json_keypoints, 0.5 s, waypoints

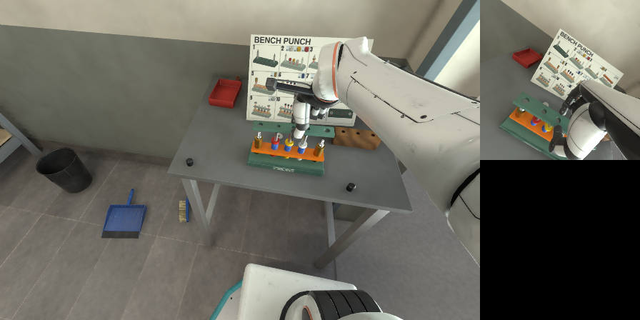R 514 106 148, -2 5 -100, 100 1 -2, 15, tips 23 40 155, 25 89 156, 9 64 89, -15 61 79, -31 60 72. Base. Camera 15 171 597, 62 12 -78, 19 -98 0
{"arm": {"points": [516.5, 99.7, 267.9, 496.8, 106.1, 148.5, 531.6, 106.5, 147.8], "thumb": [23.5, 40.2, 155.1], "index": [24.7, 88.8, 156.5], "middle": [9.1, 63.9, 88.7], "ring": [-14.7, 61.2, 79.4], "little": [-31.2, 59.9, 72.3]}, "base": [0.0, 0.0, 0.000]}

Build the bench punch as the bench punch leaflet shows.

{"arm": {"points": [516.4, 99.6, 261.7, 503.9, 105.4, 142.1, 523.9, 105.7, 141.7], "thumb": [25.1, 61.1, 145.3], "index": [29.0, 69.9, 146.7], "middle": [9.2, 63.9, 88.6], "ring": [-15.0, 61.8, 79.0], "little": [-30.6, 59.8, 72.3]}, "base": [0.2, -0.1, 0.001]}
